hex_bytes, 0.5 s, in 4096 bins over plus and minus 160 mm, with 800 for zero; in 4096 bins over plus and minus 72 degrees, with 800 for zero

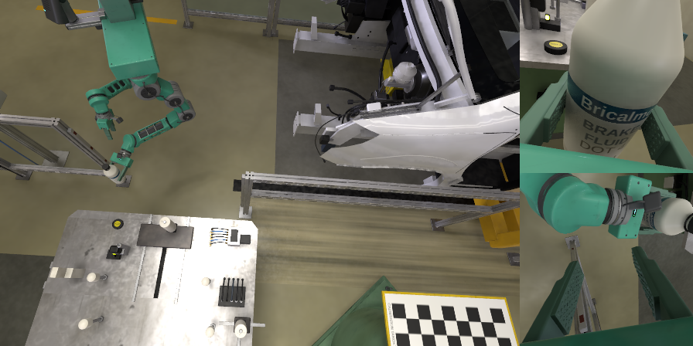R -725 1315 745, -8 96 -27, 7 -26 -96, 58. L -748 1478 549, -34 18 -92, -94 0 35, 70. Base. Camera 1562, 7 92 38, 100 -8 0

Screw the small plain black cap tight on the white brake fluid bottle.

807A7A96A96A8827FF7146AC8DE3C47B481080F76C800800800
